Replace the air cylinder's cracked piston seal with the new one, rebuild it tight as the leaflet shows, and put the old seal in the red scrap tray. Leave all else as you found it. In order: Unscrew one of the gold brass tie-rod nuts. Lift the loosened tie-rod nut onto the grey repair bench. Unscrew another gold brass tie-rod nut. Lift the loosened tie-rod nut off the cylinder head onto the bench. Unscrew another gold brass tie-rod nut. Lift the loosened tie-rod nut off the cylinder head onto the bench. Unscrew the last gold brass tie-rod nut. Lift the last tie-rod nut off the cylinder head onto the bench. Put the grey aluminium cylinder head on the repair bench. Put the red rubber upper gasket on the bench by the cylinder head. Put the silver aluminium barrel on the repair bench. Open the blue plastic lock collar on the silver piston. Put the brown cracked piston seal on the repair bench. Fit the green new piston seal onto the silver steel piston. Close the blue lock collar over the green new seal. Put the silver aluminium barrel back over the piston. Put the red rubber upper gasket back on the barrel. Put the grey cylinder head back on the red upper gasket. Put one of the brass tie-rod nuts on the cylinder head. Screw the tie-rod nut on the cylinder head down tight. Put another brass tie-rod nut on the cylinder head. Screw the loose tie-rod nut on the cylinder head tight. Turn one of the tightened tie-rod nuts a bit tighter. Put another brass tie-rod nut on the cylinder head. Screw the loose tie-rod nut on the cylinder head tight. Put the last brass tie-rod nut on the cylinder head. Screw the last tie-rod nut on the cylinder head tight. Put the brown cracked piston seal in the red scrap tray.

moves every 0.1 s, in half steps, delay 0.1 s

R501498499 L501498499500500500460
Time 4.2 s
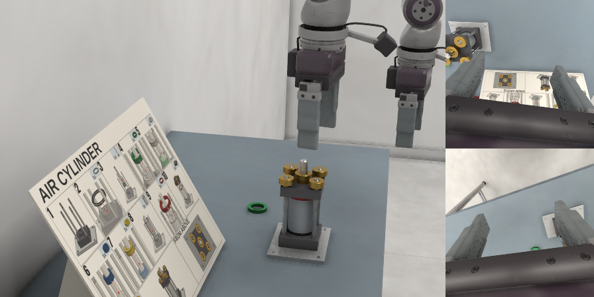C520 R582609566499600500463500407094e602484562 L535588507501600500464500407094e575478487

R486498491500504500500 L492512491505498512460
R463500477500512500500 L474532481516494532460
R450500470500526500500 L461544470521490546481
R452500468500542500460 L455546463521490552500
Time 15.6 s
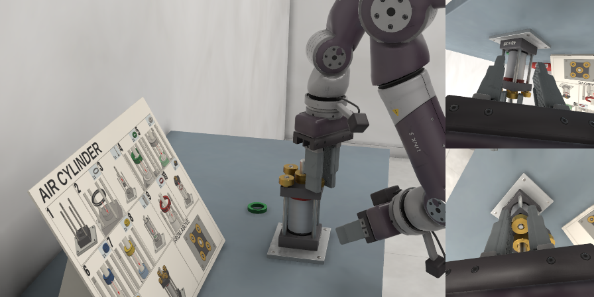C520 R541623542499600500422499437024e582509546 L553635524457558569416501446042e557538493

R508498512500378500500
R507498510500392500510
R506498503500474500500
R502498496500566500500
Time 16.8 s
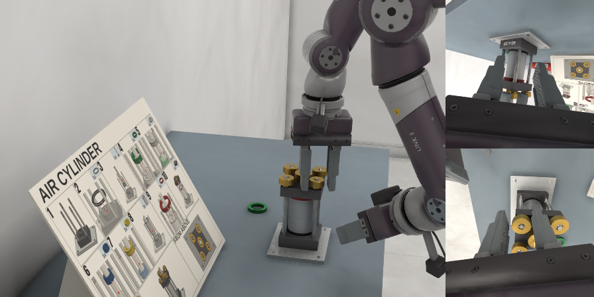C520 R539623541499600499401499511034e581510546 L553635524457558569416501446042e557538493

R500498500500524500500
R507496499500434500500
R511496498500386500500
R513496499500378503500
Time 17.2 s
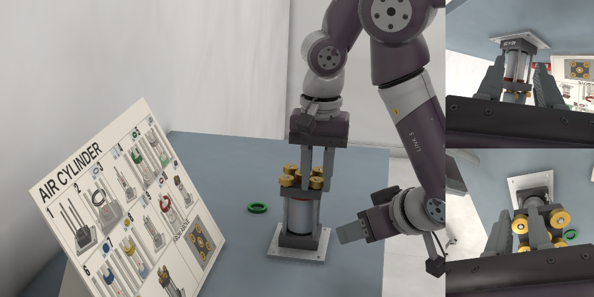C520 R539623542499600500400499509025e581510546 L553635524457558569416501446042e557538493

R513498502500378503500
R513498505500378500500
R512498508500378500500
R511498509501376501500
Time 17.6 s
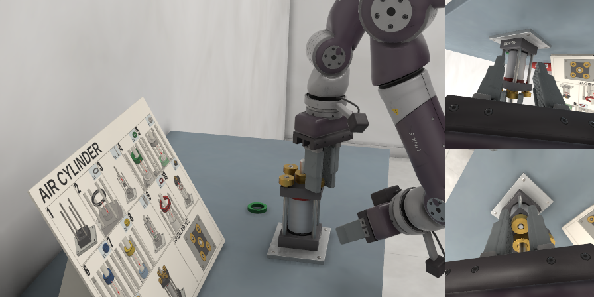C520 R540623542499600499422499437025e582509547 L553635524457558569416501446042e557538493

R510498510501376501500
R507498510501392501510
R506498503501476499500
R504498496501564499500
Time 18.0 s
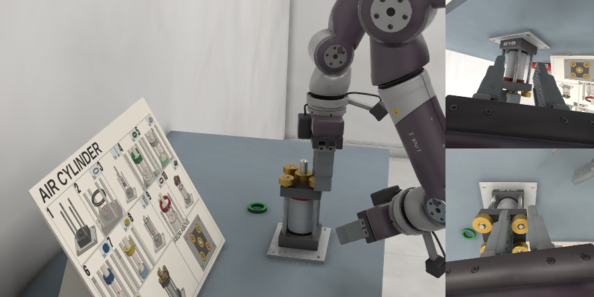C520 R541623544498600499501499400025e582508548 L553635524457558569416501446042e557538493

R503498492500612500500
R500498492500622500500
R496498493499622499500
R493498495499622499500
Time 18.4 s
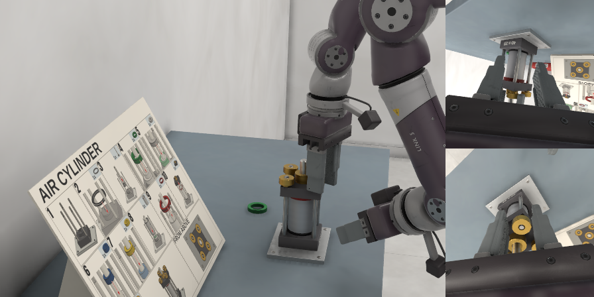C520 R541623542499600500432499427035e582509547 L553635524457558569416501446042e557538493

R492498497500620500500
R493498498500620500500
R493498498499620501500
R493498501499612501500
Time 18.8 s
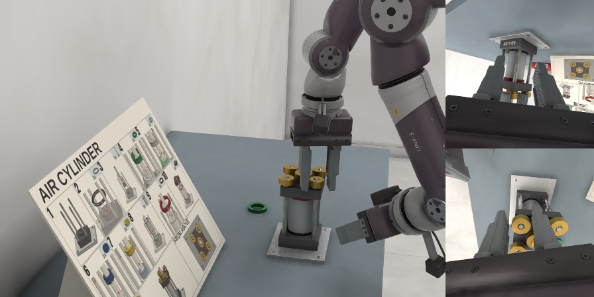C520 R539623541499600500400499505035e581510546 L553635524457558569416501446042e557538493

R497498503500572500500
hold
hold
hold
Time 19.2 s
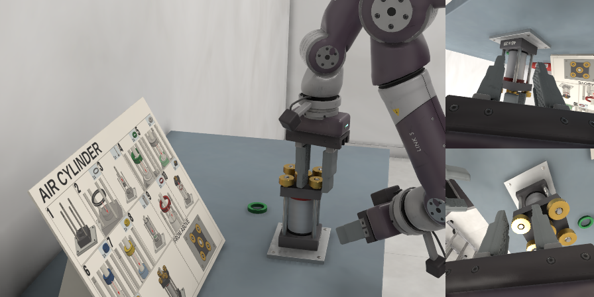C520 R538623542499600500411499546035e581510546 L553635524457558569416501446042e557538493

R506498500501452501465
R510500499501404501500
R513500499501382501500
R511500500500382500500
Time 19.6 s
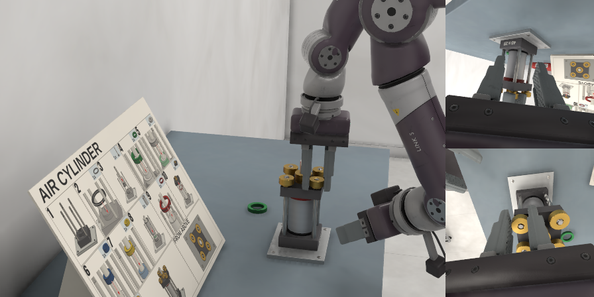C520 R539623542499600500400499504025e581510546 L553635524457558569416501446042e557538493

R511500503500380500500
R513500505500378500500
R511500506500380500500
R510500507501380501500
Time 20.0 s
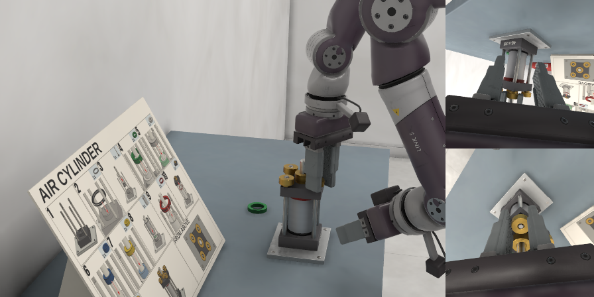C520 R541623542499600500432499427025e582509547 L553635524457558569416501446042e557538493

R507500510501380501500
R507500510500396500510
R506500503501478499500
R503498497500568500500
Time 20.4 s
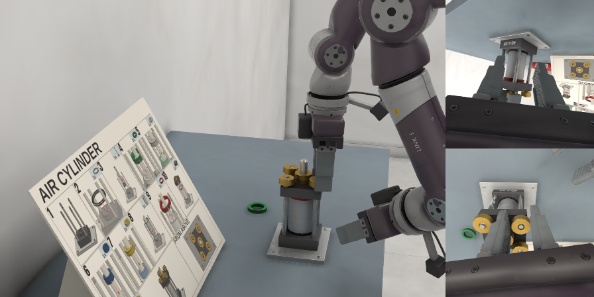C520 R542623544499600499501499400035e582509548 L553635524457558569416501446042e557538493

R497496491500614500500
R496498490500624500500
R495498491500624500500
R495498494499624501500
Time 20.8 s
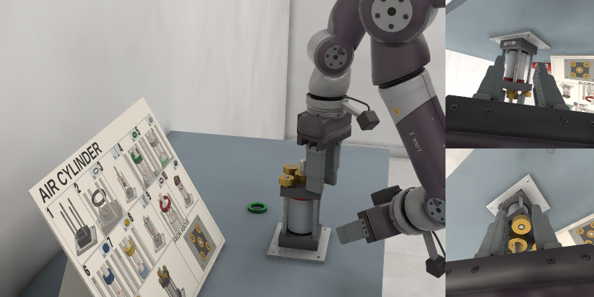C520 R541623542499600500430499429035e582509547 L553635524457558569416501446042e557538493

R492498497499624501500
R493498498499624501500
R493498501499626499500
R494498503499608499465
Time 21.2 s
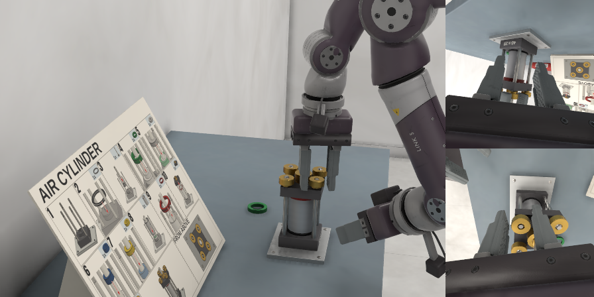C520 R539623541499600500401499511035e582510546 L553635524457558569416501446042e557538493

R500498500500524500500
R507498499500434503500
R510498499500386503500
R511498500501376501500
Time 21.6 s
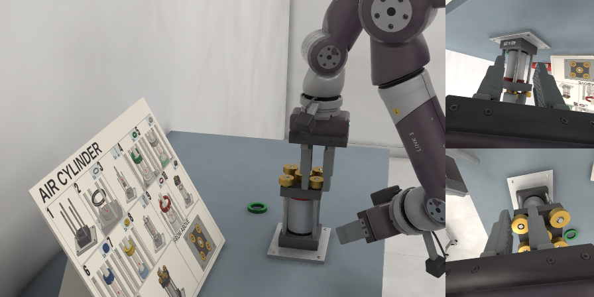C520 R539623542499600500401499510025e581510546 L553635524457558569416501446042e557538493

R513498502501376501500
R513498505501376501500
R511498506501376501500
R511498509501376501500
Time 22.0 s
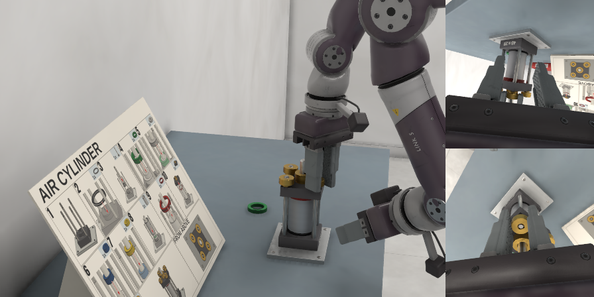C520 R541623542498600500430499429025e582509547 L553635524457558569416501446042e557538493

R507498510500378500500
R507498510501394499510
R506498503501476499500
R502498496500564500500
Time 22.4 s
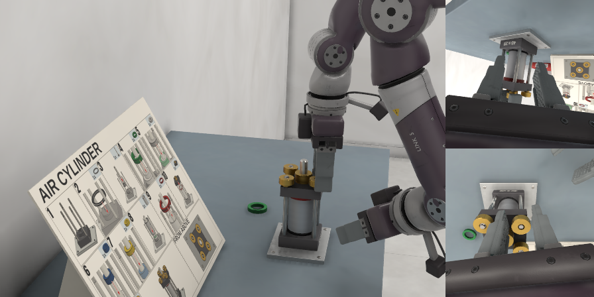C520 R542623544499600500500500400035e582509548 L553635524457558569416501446042e557538493

R497498491500614500500
R497498491500624500500
R496498493500626500500
R495498494499624501500
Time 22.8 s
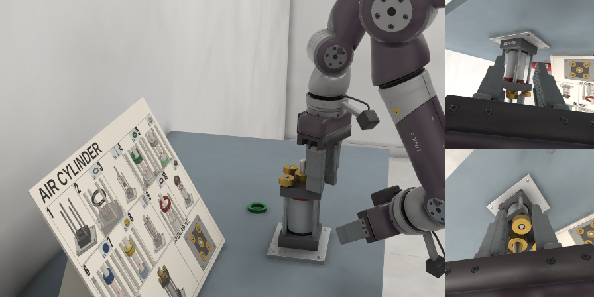C520 R541623542499600500429499429035e582509547 L553635524457558569416501446042e557538493

R493498495499624501500
R492498497499624501500
R492498500500624500500
R491498503500608500465
